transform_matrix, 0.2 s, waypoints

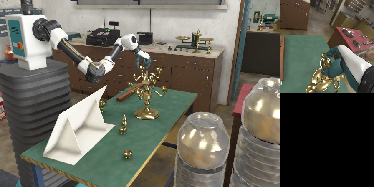R 514 -440 315, 11 18 -98, 86 -51 0, 38, tips 15 19 124, 24 72 125, 7 72 125, -10 43 56, -22 42 51. Base. Camera -715 -1408 740, 72 58 -37, 62 -78 -1
matrix: 0.499 0.860 0.108 0.514 0.841 -0.510 0.178 -0.440 0.208 0.002 -0.978 0.315; gripper: 0.038; thumb: 0.015 0.019 0.124; index: 0.024 0.072 0.125; middle: 0.007 0.072 0.125; ring: -0.010 0.043 0.056; little: -0.022 0.042 0.051
base: 0.000 0.000 0.000

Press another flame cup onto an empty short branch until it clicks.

matrix: 0.496 0.862 0.106 0.513 0.844 -0.507 0.175 -0.441 0.205 0.003 -0.979 0.309; gripper: 0.024; thumb: 0.016 0.037 0.121; index: 0.023 0.064 0.124; middle: 0.006 0.063 0.123
base: 0.000 -0.001 0.000
